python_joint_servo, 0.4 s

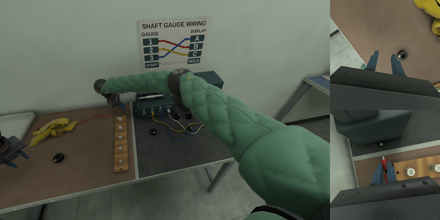R joints 79 -1 -105 54 -105 92 -33, 901 102 58, 1 -42 -91, -100 -3 0, 12. L joints 61 85 -81 122 68 -74 90, 571 539 133, 9 10 -99, 76 -65 0, 35. Torso joints 826. Base. Camera 144 -10 738, 69 -16 -70, -22 -98 1
right.servo_j([1.376, -0.023, -1.825, 0.941, -1.829, 1.605, -0.572])
right.gripper.move(0.012)
left.servo_j([1.064, 1.489, -1.421, 2.126, 1.190, -1.283, 1.571])
left.gripper.move(0.035)
torso.move(0.826)
base.move(0.000, 0.000, 0.000)

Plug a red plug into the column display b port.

right.servo_j([1.401, 0.027, -1.817, 1.042, -1.817, 1.635, -0.510])
right.gripper.move(0.000)
